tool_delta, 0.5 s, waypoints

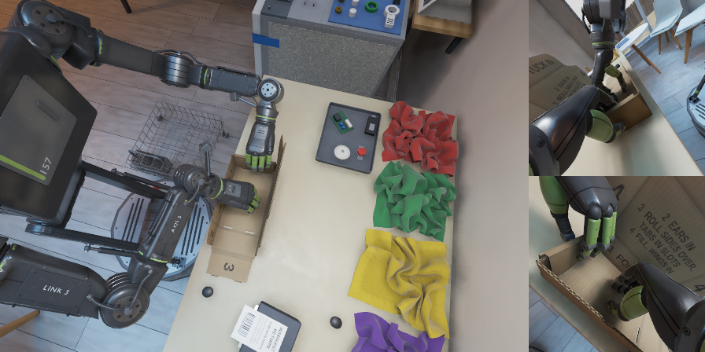R -74 798 243, 2 100 -1, 100 -2 -4, 23, tips 15 28 124, 21 66 125, 4 66 125, -12 67 121, -27 69 109. L -43 779 352, -8 95 -32, 23 33 92, 9, tips 16 -33 123, 22 -57 125, 4 -58 125, -12 -59 120, -27 -61 109. Base. Camera 1615, -1 93 37, 100 1 0

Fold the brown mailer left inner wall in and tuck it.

R500498506500500500505t501495502i501500500m500500500l500500500 L500502499530501501491t503467485i498518492m500508497r501503499l500501499 B500500500
